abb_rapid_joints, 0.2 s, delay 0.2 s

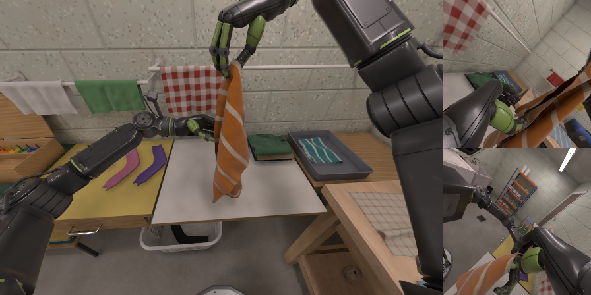R joints 112 17 -63 55 135 -98 -46, 446 -17 519, -7 23 -97, -31 92 24, 0, tips 14 45 121, 22 55 125, 4 56 124, -12 52 122, -27 54 109. L joints 67 40 -60 89 137 -48 21, 488 12 332, -53 -83 -19, -84 54 0, 37, tips 15 -21 125, 21 -73 125, 4 -73 125, -12 -73 121, -27 -75 110. Torso joints 440. Base. Head 0 40. Camera 109 1 598, 76 0 -65, 0 -100 0
T_ROB_R: MoveAbsJ [111.8,17.0,-62.9,55.4,134.9,-98.3,-45.8], vmax, fine, tool0;
T_ROB_R: g_MoveTo 0.0;
T_ROB_R: Set_thumb [13.6,45.5,121.1];
T_ROB_R: Set_index [21.8,55.1,124.5];
T_ROB_R: Set_middle [3.8,55.7,124.0];
T_ROB_R: Set_ring [-12.5,51.8,121.7];
T_ROB_R: Set_little [-27.4,53.7,109.1];
T_ROB_L: MoveAbsJ [67.4,40.0,-59.9,89.3,136.7,-48.1,21.0], vmax, fine, tool0;
T_ROB_L: g_MoveTo 36.7;
T_ROB_L: Set_thumb [14.9,-21.0,124.6];
T_ROB_L: Set_index [20.9,-72.8,125.4];
T_ROB_L: Set_middle [3.9,-72.7,125.3];
T_ROB_L: Set_ring [-12.4,-72.8,121.5];
T_ROB_L: Set_little [-27.3,-75.4,109.6];
Set_torso [439.8];
Set_base [0.0,0.0,0.0];
Set_head [0.1,40.1];

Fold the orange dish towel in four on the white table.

T_ROB_R: MoveAbsJ [111.8,17.0,-62.9,55.3,134.9,-98.3,-45.8], vmax, fine, tool0;
T_ROB_R: Set_thumb [16.9,55.4,116.9];
T_ROB_R: Set_index [20.6,45.8,120.8];
T_ROB_R: Set_middle [4.1,53.6,123.5];
T_ROB_R: Set_ring [-12.5,52.6,121.7];
T_ROB_L: MoveAbsJ [67.5,40.1,-60.9,91.8,134.9,-44.4,23.3], vmax, fine, tool0;
T_ROB_L: g_MoveTo 36.3;
T_ROB_L: Set_thumb [14.3,-21.3,124.6];
T_ROB_L: Set_index [20.9,-73.6,125.4];
T_ROB_L: Set_middle [3.8,-72.7,125.3];
T_ROB_L: Set_ring [-12.5,-73.6,121.5];
T_ROB_L: Set_little [-27.3,-75.5,109.6];
Set_base [0.0,0.1,0.0];
